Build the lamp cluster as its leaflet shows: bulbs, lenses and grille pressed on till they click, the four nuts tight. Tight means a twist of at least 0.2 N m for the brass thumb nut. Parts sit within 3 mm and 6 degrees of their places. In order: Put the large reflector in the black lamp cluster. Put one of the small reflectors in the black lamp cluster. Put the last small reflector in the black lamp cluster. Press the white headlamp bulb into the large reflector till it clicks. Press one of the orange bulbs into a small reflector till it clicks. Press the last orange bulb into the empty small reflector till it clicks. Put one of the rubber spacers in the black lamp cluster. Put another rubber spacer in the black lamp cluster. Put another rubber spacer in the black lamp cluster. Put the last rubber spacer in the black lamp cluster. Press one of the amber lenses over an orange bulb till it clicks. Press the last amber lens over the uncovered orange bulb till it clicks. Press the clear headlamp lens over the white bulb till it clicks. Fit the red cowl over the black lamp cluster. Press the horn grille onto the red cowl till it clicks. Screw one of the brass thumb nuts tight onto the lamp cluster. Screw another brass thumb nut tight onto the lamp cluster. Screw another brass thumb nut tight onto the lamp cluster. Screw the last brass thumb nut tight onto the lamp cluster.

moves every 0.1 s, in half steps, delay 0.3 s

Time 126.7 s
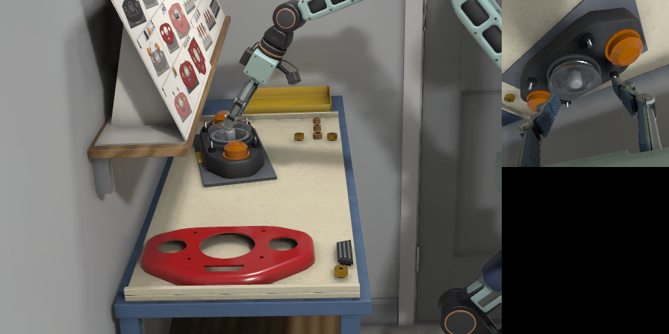C523 R482667715449585510478498402087e597583684

R510506393492496503500
R510508393492496503474
R512510392493496504500
R510510393493496504486
R510508393493498504500
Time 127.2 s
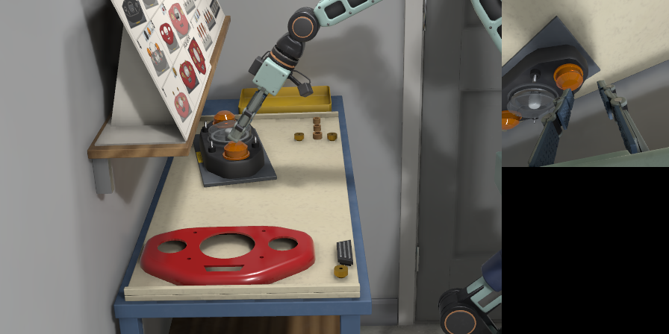C523 R486666685445583503480491402044e605576674

R508508389491498505500
R510504389491496505500
R511502390493496504500
R509500391493496504500
R509502391492496503500
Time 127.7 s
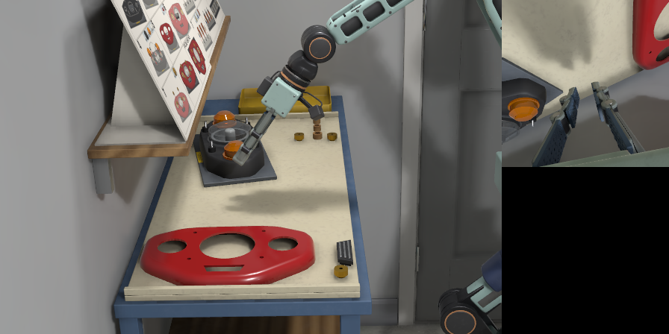C523 R489668656441581496483483403026e609575665

R509504391492496503500
R509506391491496505500
R509508391491496505500
R507512392493496504500
R505512392493496504500
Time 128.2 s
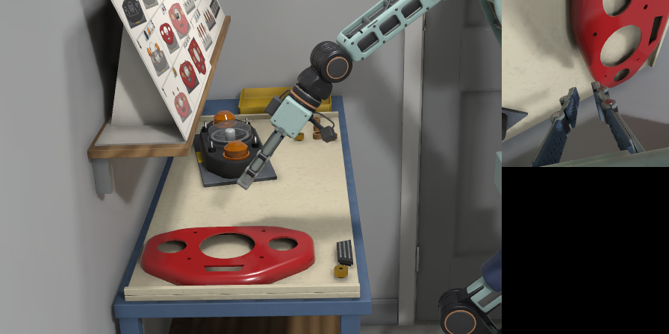C523 R491669626438578489488476404026e610575654

R505514391491496505500
R501516392491496505500
R498518395493496504500
R492520403493496504500
R490522421493496504500
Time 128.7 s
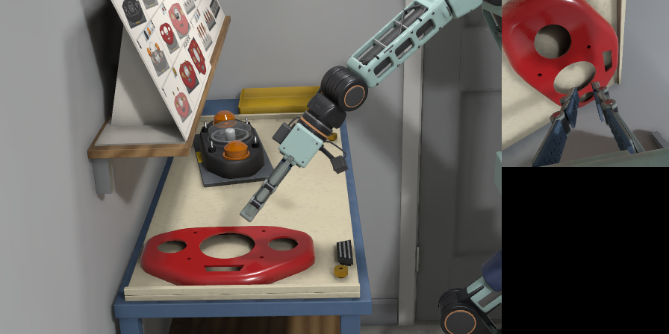C523 R493672599436574482491469405026e609579641

R481528450
R473530476
R480520492
hold
hold
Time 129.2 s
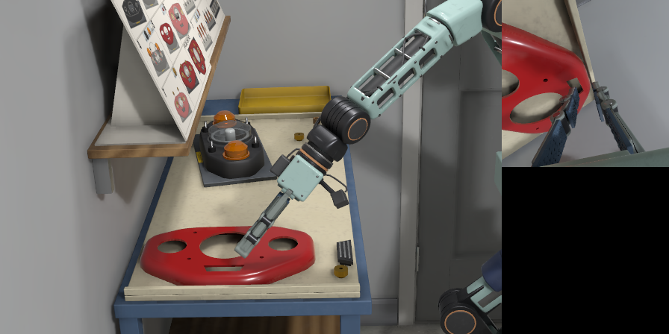C523 R489679575434571476495464407026e606588627

hold
R484516495
R470530491
R470534491
R480522492
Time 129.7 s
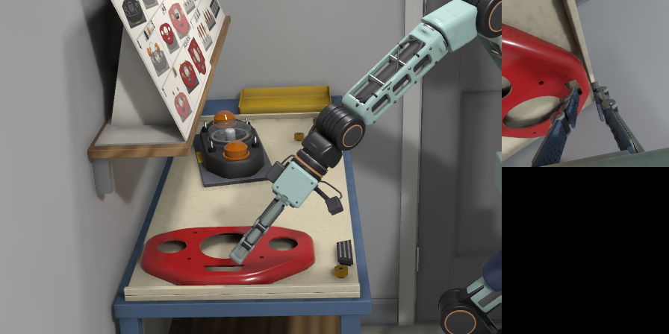C523 R487680575434571475496464407026e603590626

R485516493
R484516495498500501500
R491510499490500501500
R499500503481500500500
R505492509477500501500
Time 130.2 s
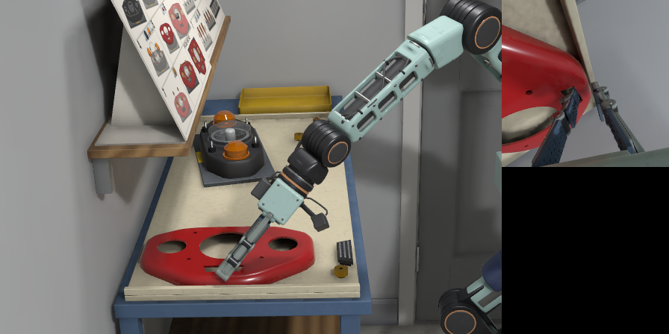C523 R481688572434571476496464407026e597597624

R509490514477500501500
R508494510
R503500508
hold
R500502500496500501500
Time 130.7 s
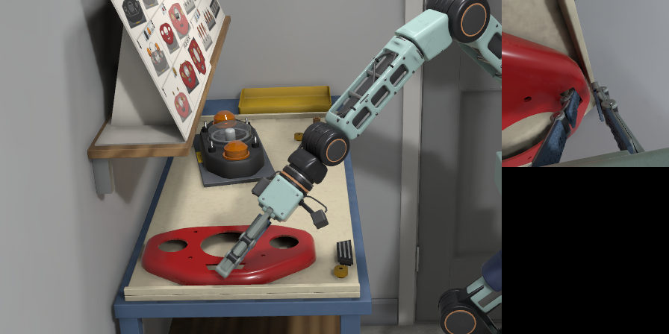C523 R481687575433566465496449414026e593594633

R500502500496500501486
hold
hold
hold
hold
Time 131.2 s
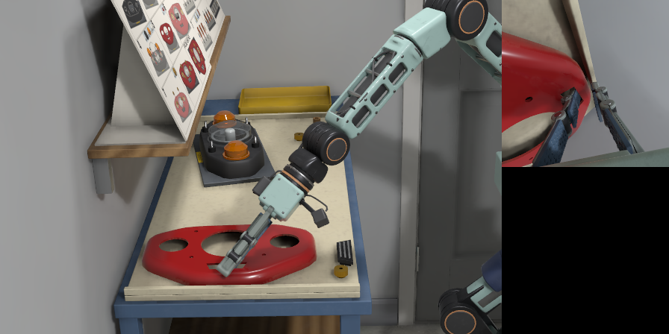C523 R482688575434566464496449414018e592594635

R500498500498500501493
hold
R500498500500500500504
hold
hold
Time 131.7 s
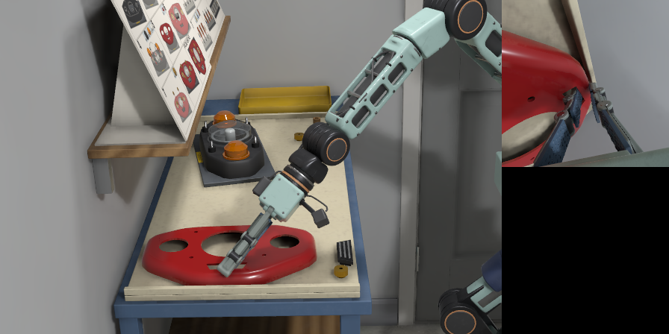C523 R482688575434565464496448414017e592594636

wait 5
R498498501
hold
hold
hold
R501490502
R501482502
R502476499
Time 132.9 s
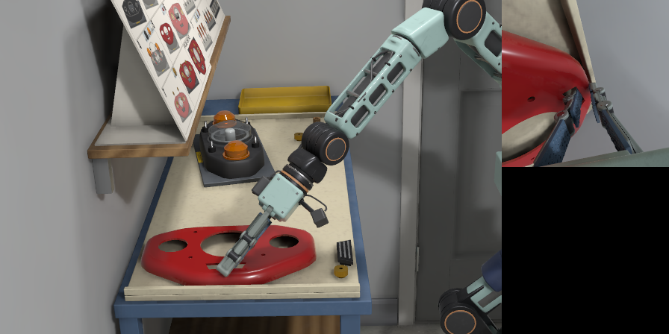C523 R481687575434565463496448415017e592594636

R500476500
R500484500
hold
hold
hold
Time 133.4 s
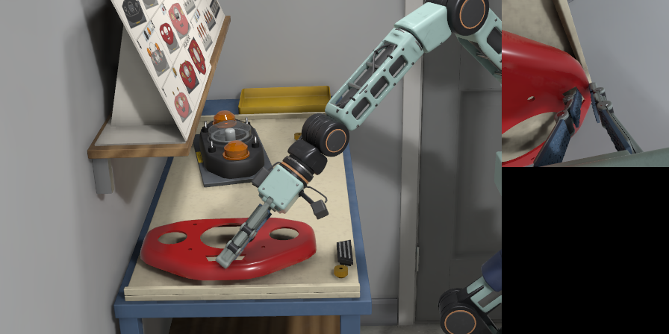C523 R481683575434565463496448415017e593592637

hold
R502484518503506501500
R503470539503512501500
R503460564500518500500
R502462590500526500500
R503462601500528500500
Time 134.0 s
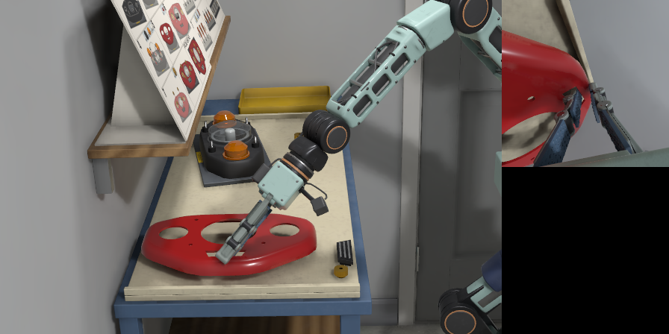C523 R482681578432565466494448415016e595591636

R502462603500530500500
R496466605500530500500
R493468604502528499500
R491470609503530501500
R489474610503530501500
